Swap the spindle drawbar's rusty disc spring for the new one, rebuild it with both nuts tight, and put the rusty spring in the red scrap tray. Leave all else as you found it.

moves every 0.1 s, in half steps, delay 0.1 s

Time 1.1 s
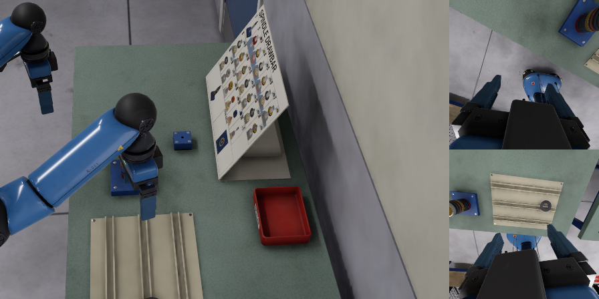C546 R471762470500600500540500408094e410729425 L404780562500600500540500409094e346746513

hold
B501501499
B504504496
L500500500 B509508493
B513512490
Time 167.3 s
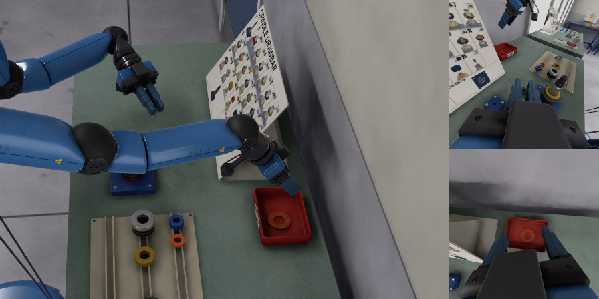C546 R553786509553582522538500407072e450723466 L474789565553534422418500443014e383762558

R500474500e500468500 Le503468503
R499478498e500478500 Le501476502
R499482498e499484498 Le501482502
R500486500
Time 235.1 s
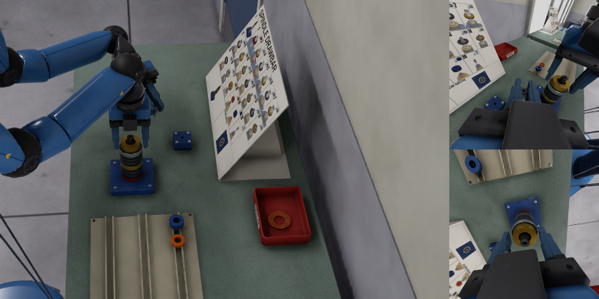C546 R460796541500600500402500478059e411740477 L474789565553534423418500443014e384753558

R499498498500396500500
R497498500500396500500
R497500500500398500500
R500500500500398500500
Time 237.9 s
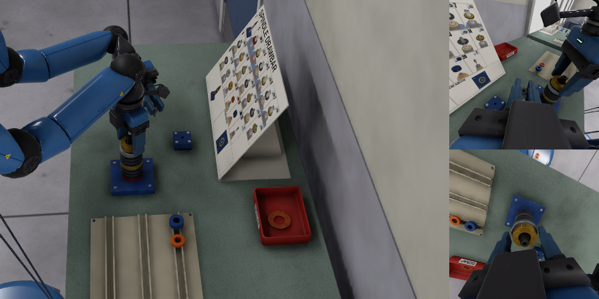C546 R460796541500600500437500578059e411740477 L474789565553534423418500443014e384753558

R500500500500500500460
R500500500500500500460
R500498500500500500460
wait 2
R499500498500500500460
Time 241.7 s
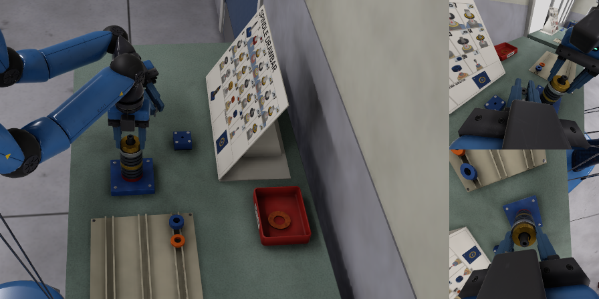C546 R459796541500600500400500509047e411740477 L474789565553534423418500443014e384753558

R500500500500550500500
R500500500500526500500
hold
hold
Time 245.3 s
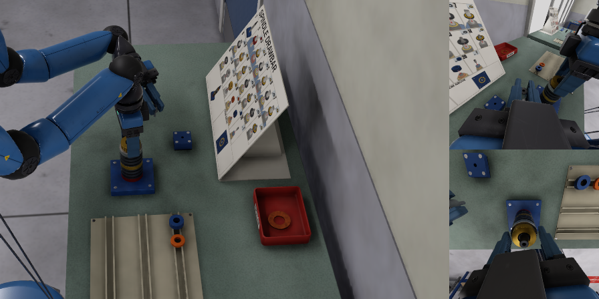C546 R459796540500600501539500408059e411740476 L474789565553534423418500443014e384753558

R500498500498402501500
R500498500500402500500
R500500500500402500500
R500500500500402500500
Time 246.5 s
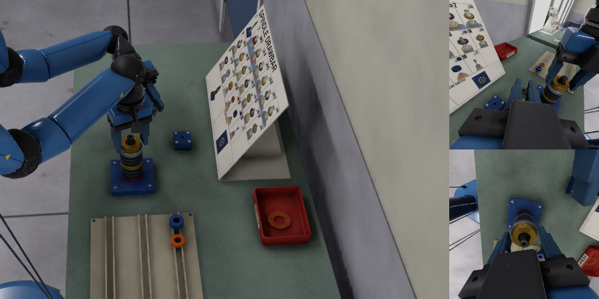C546 R460796540499600500588501547059e411740477 L474789565553534423418500443014e384753558

R500498500500500500460
R499498498500500500460
R499500498500500500460
R500500500500500500490
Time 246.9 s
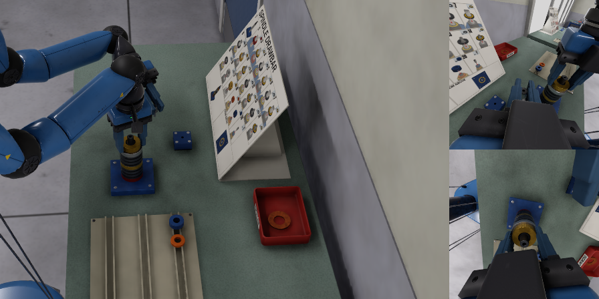C546 R460796540499600500588501547048e411740477 L474789565553534423418500443014e384753558

R500500500500500500490
R500500500500506500490
R498500501500520500500
R498500501500540500500
R498500501500566500500
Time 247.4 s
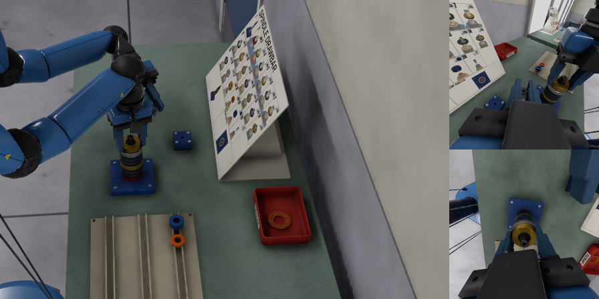C546 R459796540499600500591501541047e411740477 L474788565553534423418500443014e384753558

R498500501500582500500
R498500501500588500500
R498500501500590500500
R500500500499590498500
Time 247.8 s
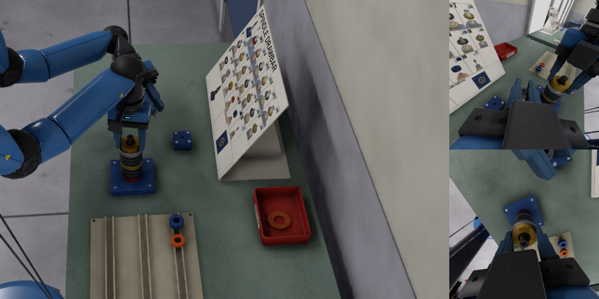C546 R459796540499600500600501493047e411740477 L474789565553534423418500443014e384753558

R500500500500582500500
R500502500500560500500
R500502500500538500500
hold
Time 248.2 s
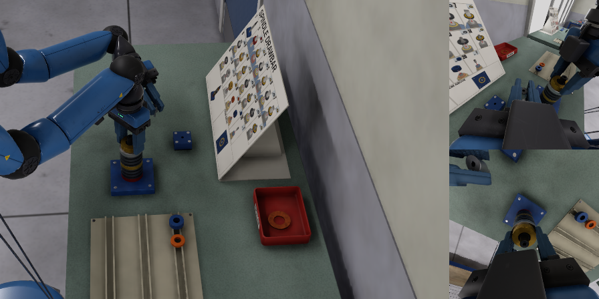C546 R459796540500600501573501432047e411740477 L474788565553534423418500443014e384753558

R500502500500504500500
hold
hold
R500500500500512500500
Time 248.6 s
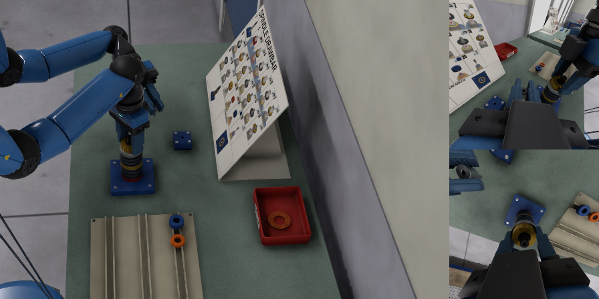C546 R459796540500600501568501426047e411740477 L474788565553534423418500443014e384753558

R500500500500526500500
R500500500500532500500
R500500500500530500500
R502500499500518500500
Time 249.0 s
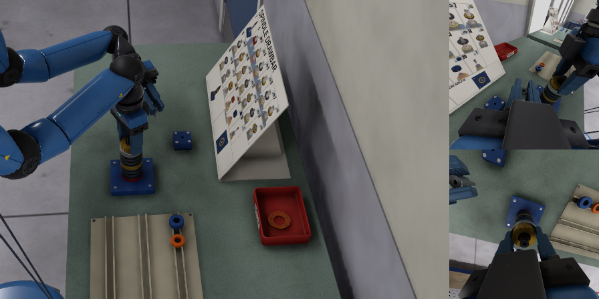C546 R459796540500600501555501416047e411740476 L474789565553534423418500443014e384753558

hold
hold
R500500500500514500500
R502500499500528500500
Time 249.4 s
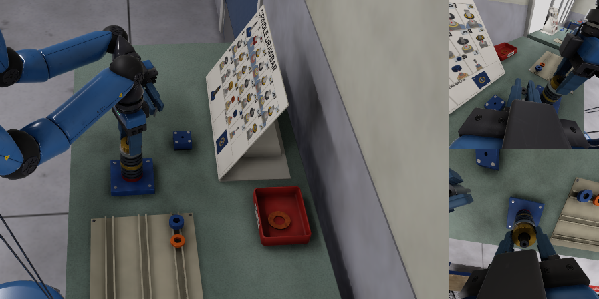C546 R459796540500600501548501413047e411740476 L474788565553534423418500443014e384753558

R502500499500532500500
R502500499500530500500
R502500499500520500500
hold
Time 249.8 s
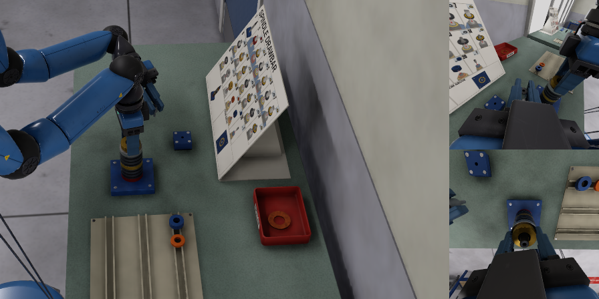C546 R459796540500600501529501404047e411740476 L474788565553534423418500443014e384753558

hold
R502500499500516500500
R502500499500530500500
R502500499500534500500
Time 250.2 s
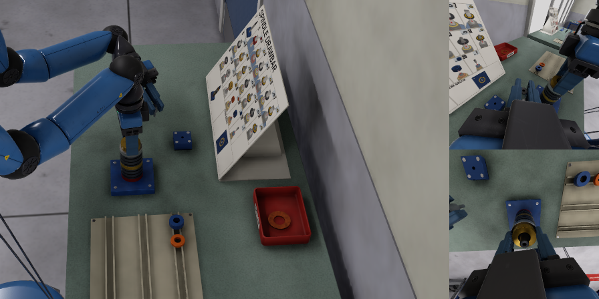C546 R459796540500600501522501403048e411740476 L474788565553534423418500443014e384753558

R500500497500532500500
R499500498500520500500
R499500498500510500500
hold
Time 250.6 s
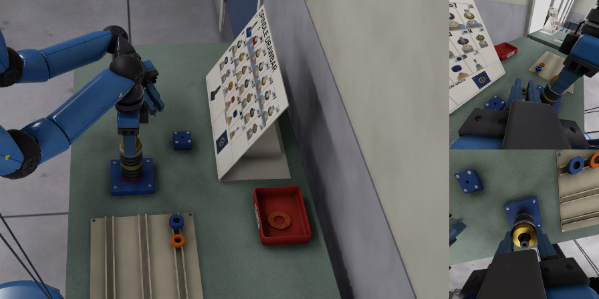C546 R459796540500600501504500400048e411740477 L474789565553534423418500443014e384753558

hold
R500500497500512500500
R500500497500522500500
R502500499500528500500
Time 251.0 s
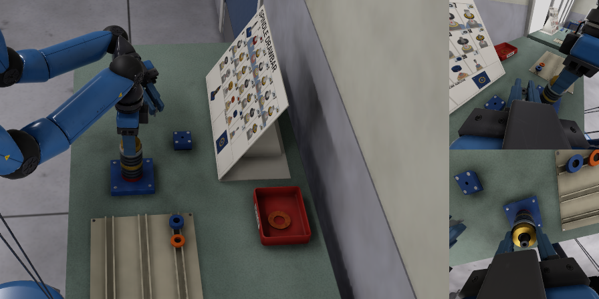C546 R459796540500600501501501400047e411740477 L474789565553534423418500443014e384753558

R502500499500528500500
R500500500500518500500
hold
R499500498
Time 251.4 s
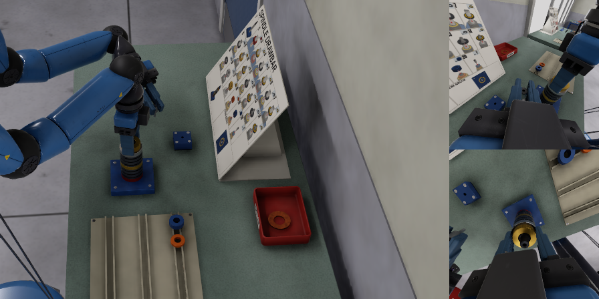C546 R459796541501600500486500401047e411740477 L474789565553534423418500443014e384753558

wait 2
R499500498500508500500
R499500498500514500500
hold
R500500500
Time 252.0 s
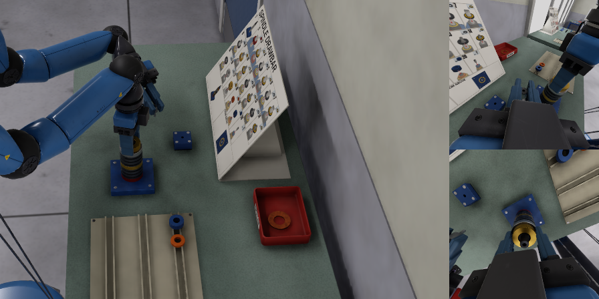C546 R459796541501600500482500402047e411740477 L474789565553534423418500443014e384753558

hold
hold
R500500500500510500500
R500500500500516500500
hold
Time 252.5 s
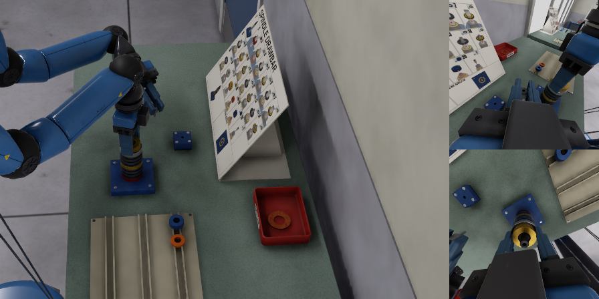C546 R459796541501600500479500402047e411740477 L474789565553534423418500443014e384753558

hold
R500500500500512500500
R502500499500516500500
hold
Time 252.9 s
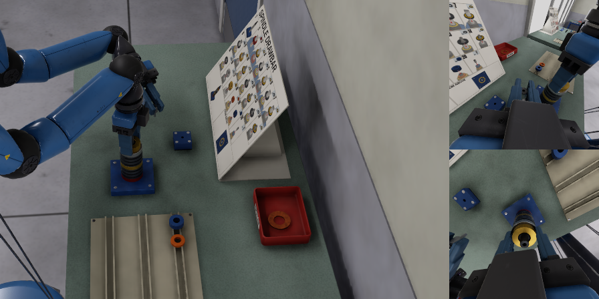C546 R459796541501600500474500403048e411740477 L474788565553534423418500443014e384753558

R500500500500508500500
hold
hold
R500500500500510500500
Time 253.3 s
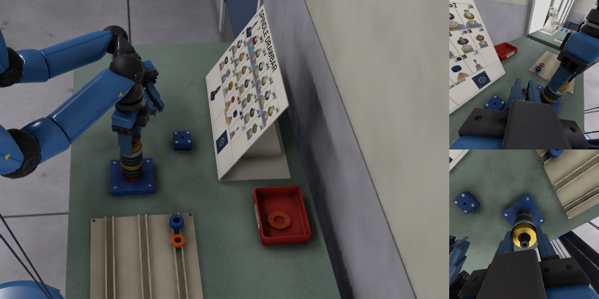C546 R459796541501600500471500404047e411740477 L474788565553534423418500443014e384753558

R500498500500516500500
hold
hold
hold
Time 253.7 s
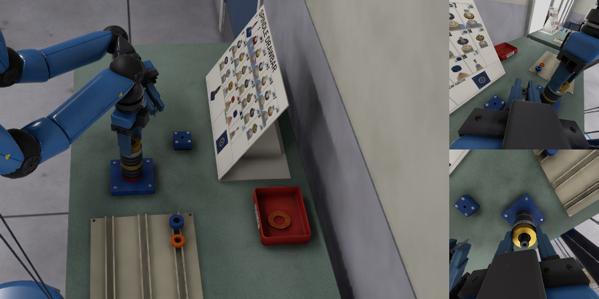C546 R459796541500600500465500406048e411740477 L474789565553534423418500443014e384753558

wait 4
R500498500500520500500
R500498500500532500500
R498498501500524500500
hold
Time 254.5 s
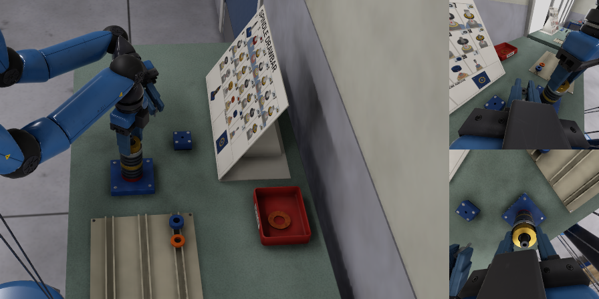C546 R459796541500600500457500410048e411740477 L474789565553534423418500443014e384753558

hold
R500498500500518500500
R500498500500532500500
R500498500500526500500
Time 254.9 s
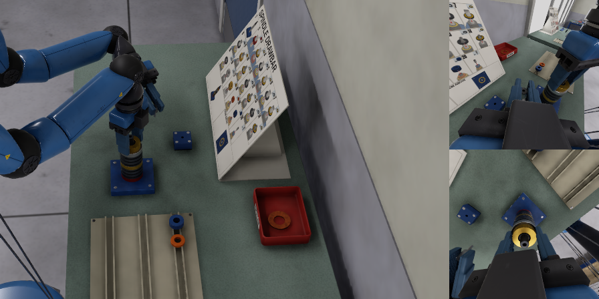C546 R459796541500600500449500414048e411740477 L474789565553534423418500443014e384753558

hold
hold
R500498500500502500514
R500498500500502500513
hold
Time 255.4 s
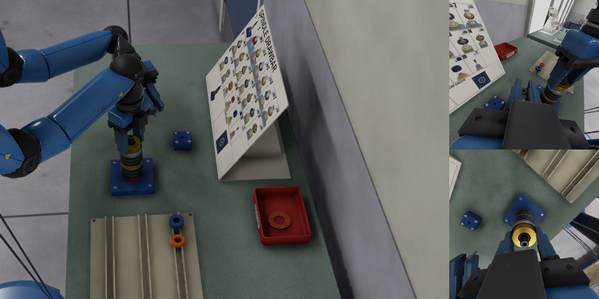C546 R459796541500600500440500420047e411740477 L474789565553534423418500443014e384753558

hold
hold
hold
hold
hold
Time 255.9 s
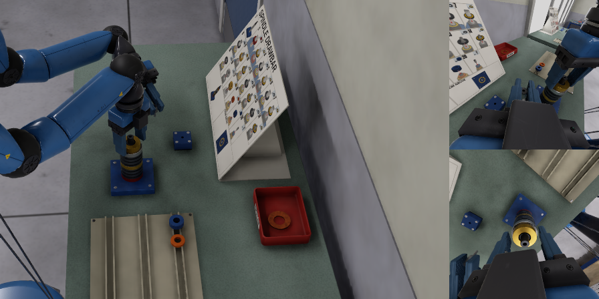C546 R459796541500600500439500420060e411740477 L474789565553534423418500443014e384753558

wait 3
R499502498
hold
hold
R500498500
R500496500500498500500
R498488501500492500500
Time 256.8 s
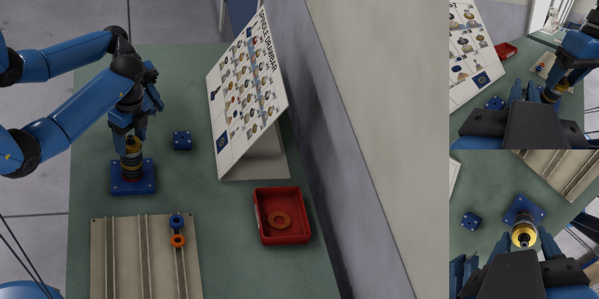C546 R459796541500600500439500420060e411740477 L474789565553534423418500443014e384753558

R497478500500484500500
R498472501500480500500
R500472500500478500500
R502474499500478500500
